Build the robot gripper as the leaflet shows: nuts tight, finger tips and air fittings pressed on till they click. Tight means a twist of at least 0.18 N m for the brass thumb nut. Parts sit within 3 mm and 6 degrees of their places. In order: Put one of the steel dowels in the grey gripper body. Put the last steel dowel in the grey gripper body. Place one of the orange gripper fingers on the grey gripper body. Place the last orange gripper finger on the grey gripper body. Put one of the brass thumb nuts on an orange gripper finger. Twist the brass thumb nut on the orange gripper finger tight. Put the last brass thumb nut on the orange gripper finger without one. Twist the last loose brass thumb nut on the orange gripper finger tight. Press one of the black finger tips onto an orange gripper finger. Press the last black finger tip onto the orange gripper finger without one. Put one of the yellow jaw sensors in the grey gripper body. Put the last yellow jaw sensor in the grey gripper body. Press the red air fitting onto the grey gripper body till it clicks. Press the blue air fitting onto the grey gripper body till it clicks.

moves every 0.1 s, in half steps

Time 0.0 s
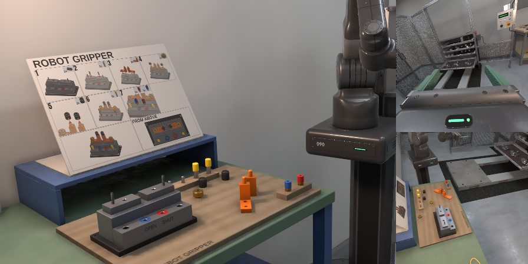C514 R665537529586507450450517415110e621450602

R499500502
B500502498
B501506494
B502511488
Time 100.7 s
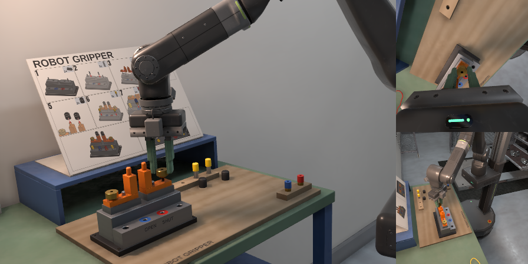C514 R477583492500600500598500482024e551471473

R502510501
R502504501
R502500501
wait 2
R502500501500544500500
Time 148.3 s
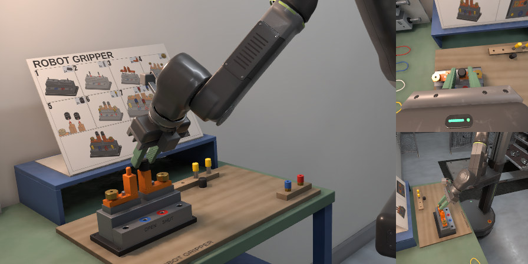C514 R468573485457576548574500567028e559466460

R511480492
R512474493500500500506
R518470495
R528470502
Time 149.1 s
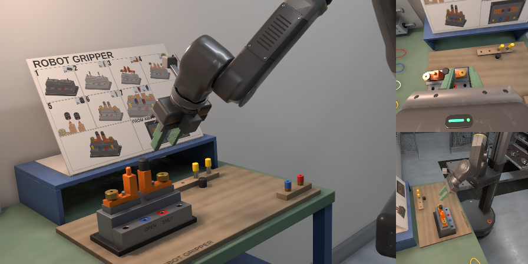C514 R480568492458576550576499564034e569459464

R550540580499506502500
R547544581500506500500
R544548579500506500500
R541550580500504500500
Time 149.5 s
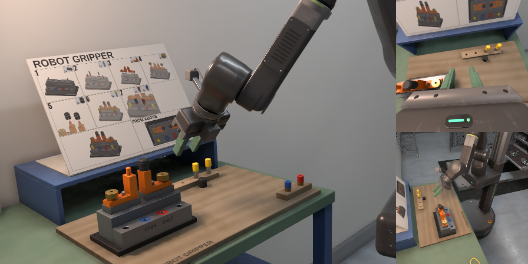C514 R490578510460576552579500561034e567460474

R537554578500504500500
R536556577502506501500
R530558575
R525558568500504500500
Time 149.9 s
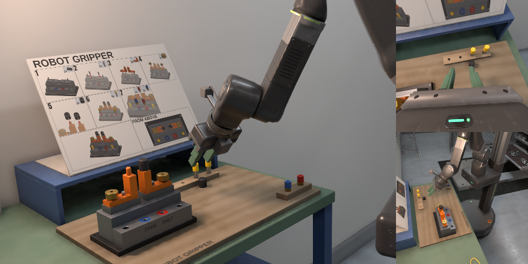C514 R497590527462575554581500558034e561466489

R516552554
R507540537
R502522519
R502508505
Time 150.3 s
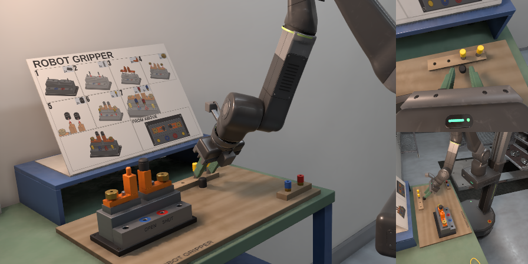C514 R499600536463576554582500557034e556472499

R500502500
hold
hold
R502498501
hold
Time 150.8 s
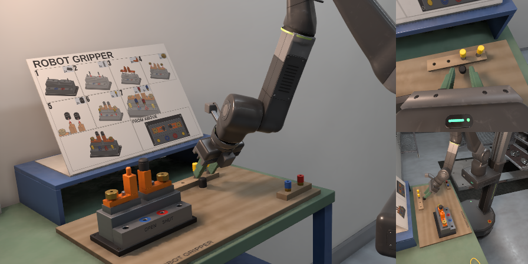C514 R499600537463576554582500557034e556472500

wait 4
R501500498
hold
hold
hold
R500510504
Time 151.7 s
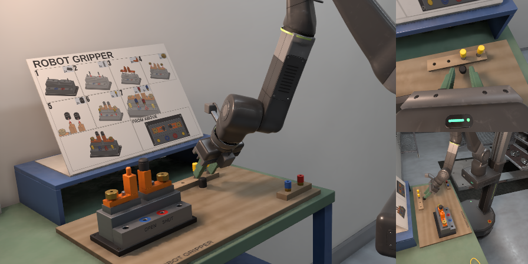C514 R499600537463575554582500557034e556472500

R496522509
R493526514
R494524513
R496518507
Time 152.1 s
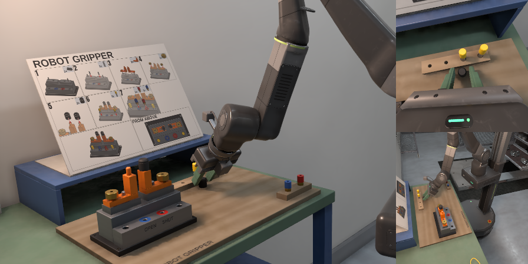C514 R497606539463576554582500557034e552477503

R498510504
hold
hold
R503498499500500500466
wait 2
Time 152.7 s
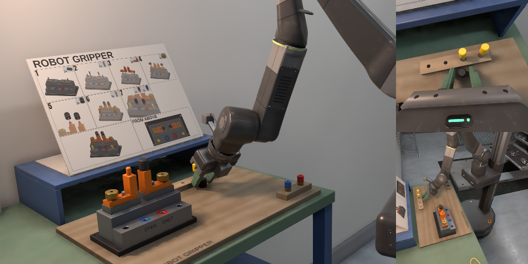C514 R497607540463576554582500557034e551478504

hold
hold
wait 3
R498482495
R493464488
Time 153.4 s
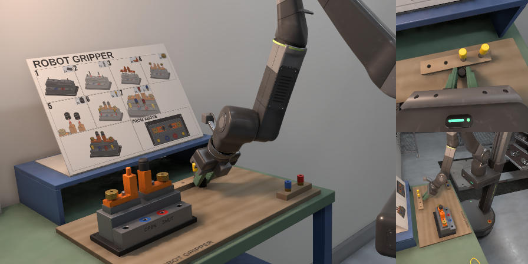C514 R497606539463576554582500557020e552477503

R484446470
R474432452502498501500
R465428439502496501500
R462428432500496500500
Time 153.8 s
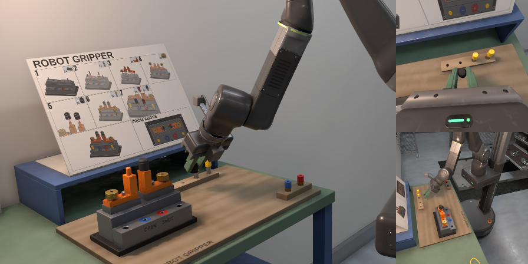C514 R491592530462575554581500558020e556469491

R458430431500496500500
R457434428500496500500
R456438425500496500500
R457440424500496500500
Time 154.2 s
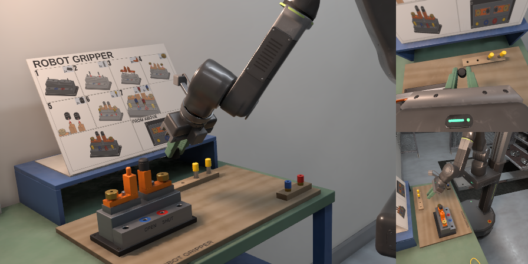C514 R481578514460575552579500561020e561463476

R456444421500496500500
R454448420500494500500
R453454419500494500500
R453460419499496502500
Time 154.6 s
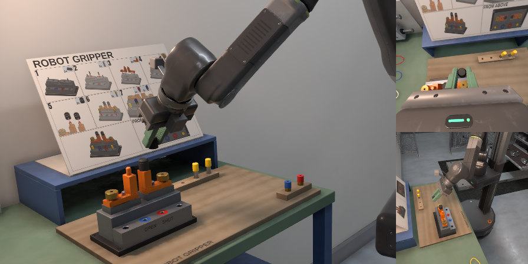C514 R470566496458575550576500564020e563462465

R453476419499496502500
R458494426500494500500
R470516448
R485530472
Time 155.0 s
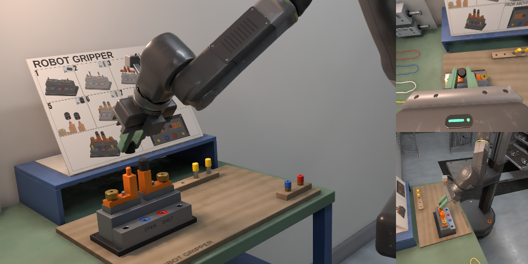C514 R461565480457576549575499567020e559466458

R494524490
R499512497
hold
R504500500
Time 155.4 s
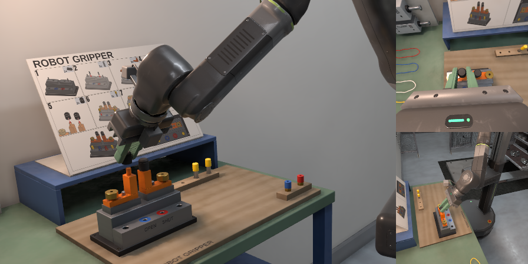C514 R460569478456575549574500567020e556468457

hold
hold
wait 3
R503498504
hold
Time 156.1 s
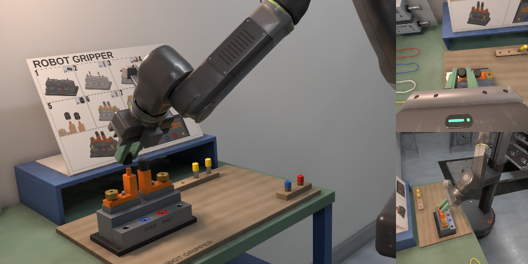C514 R460569479456575549574500567020e556468457

hold
hold
R504502500
R504506500
R504508500
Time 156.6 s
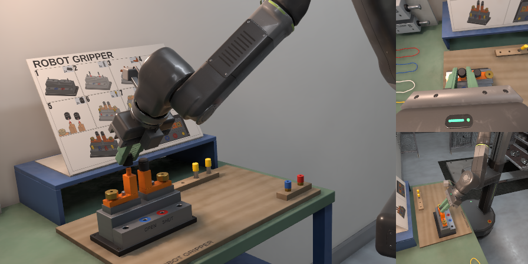C514 R460570479456575549574500567020e556468457

R504506502
R502506501
R502508501
R503512499
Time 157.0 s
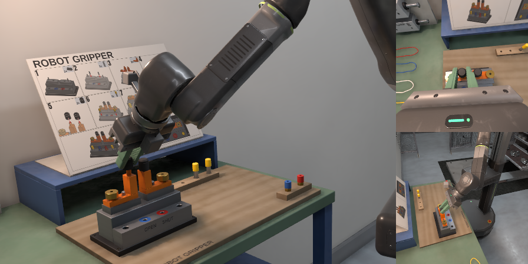C514 R460572479456575549574500567020e555469457

R504514500
R502518501
R502516501
R502516501
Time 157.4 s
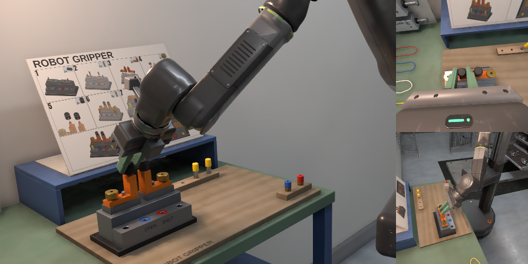C514 R460575479456575549574500567020e554470456

R502518501
hold
hold
R502506501
R504500502
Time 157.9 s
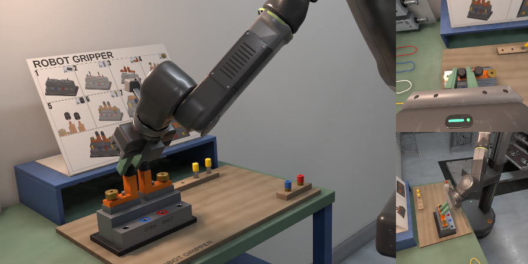C514 R460575479456575549574500567020e553470456

R502498501
R502496501
hold
hold
R502496501500498500515
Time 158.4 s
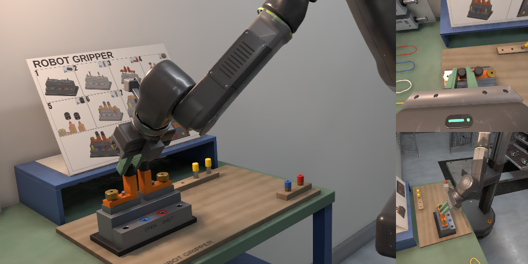C514 R460575479456576549574500567020e553470456

R502496501500498500508
hold
hold
R504498502
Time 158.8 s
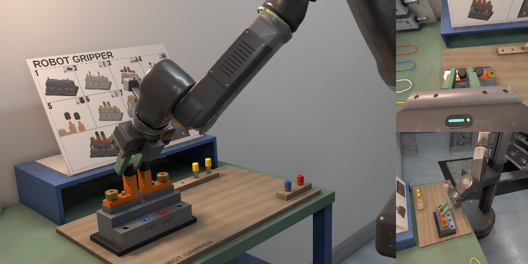C514 R460575479456576548574500567028e553470456

hold
hold
hold
R504494500
R505490498
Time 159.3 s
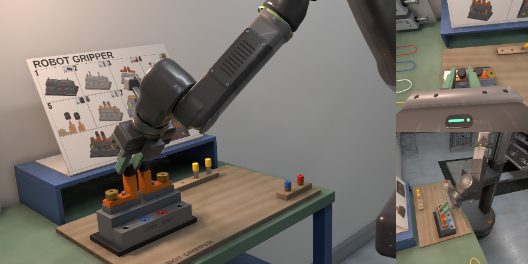C514 R460574479456576549574500567028e554470457

R507486495
R508484493
R511478492
R512474493499502502512
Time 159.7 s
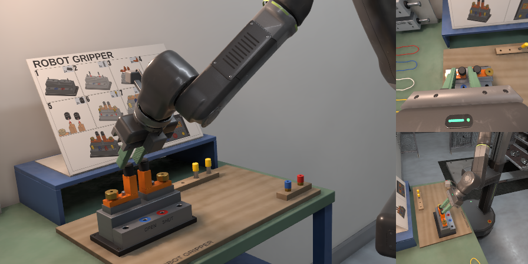C514 R462571477456576549574500567028e556468456

R519472498
R527470509500502500500
R541476535500506500500
R551486560500508500500
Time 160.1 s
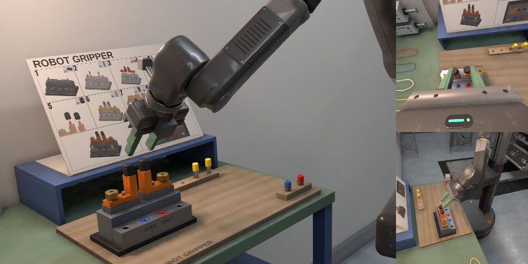C514 R469565482457575550576500565040e562464458

R554500575500510500500
R554508582502512501500
R550514584502510501500
R549520586500510500500
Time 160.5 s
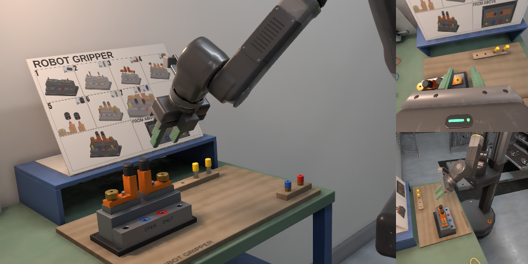C514 R480568500461575553581500559040e567460466

R546524587500510500500
R545528586500510500500
R541532585500510500500
R538534585500510500500
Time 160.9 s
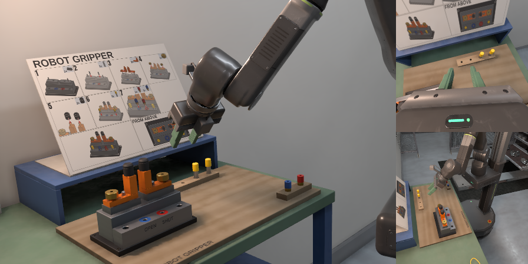C514 R489575519465575556585500552040e566460475

R535538584502510501500
R533544583502508501500
R527548578500506500500
R519550570500506500500
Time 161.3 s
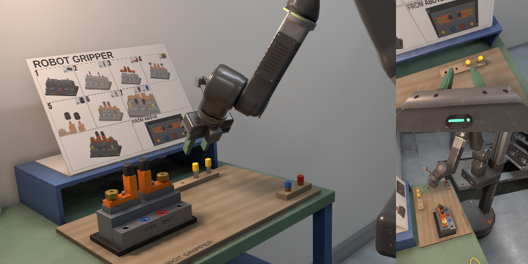C514 R495585537469575558588500547040e562465487

R510546552
R504536533500502500500
R501520516
R499508506
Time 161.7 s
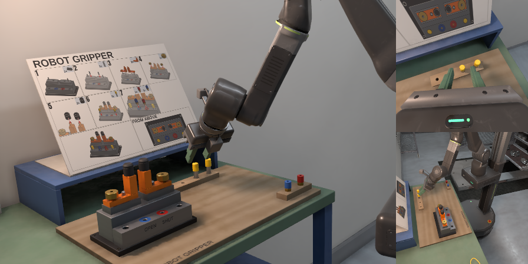C514 R495592543470575559589500546040e557470495

hold
hold
R503500499
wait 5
R501498498
hold
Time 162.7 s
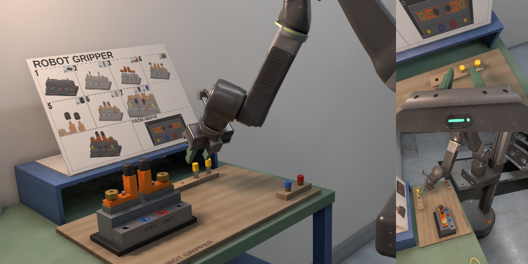C514 R495593544470575559589500546040e556470496

R501500498
hold
hold
R499508506
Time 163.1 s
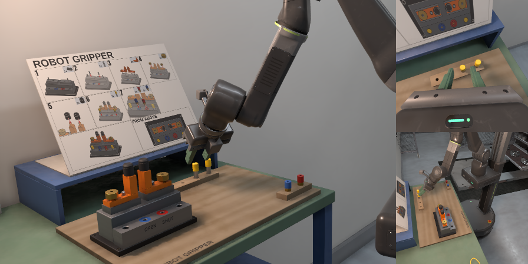C514 R495593543470575559589500546040e556470496

R498520513
R497526514
R496524513
R497516510
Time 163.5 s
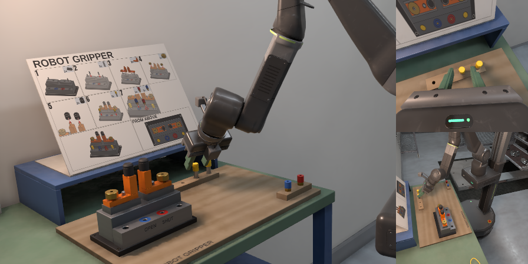C514 R494598546470575559589500546040e553474499

R500508504
hold
hold
hold
R500500500500500500460
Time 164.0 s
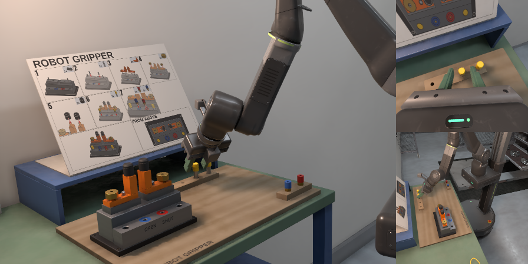C514 R494599547470575559589500546040e552475500

hold
R503498499
hold
hold
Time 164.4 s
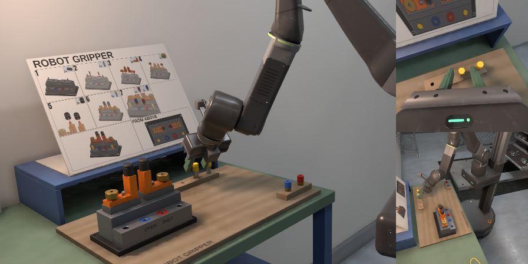C514 R494599547470575559589500546040e552475500

hold
hold
hold
hold
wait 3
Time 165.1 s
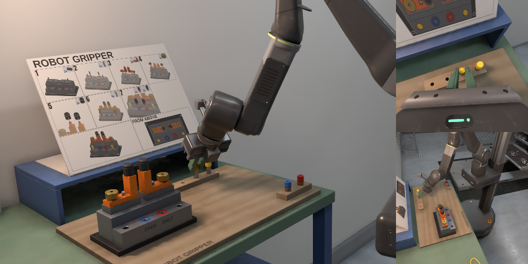C514 R494599547470575559589500546014e552475500

R501494498
R501488498
R502480501
R503472499
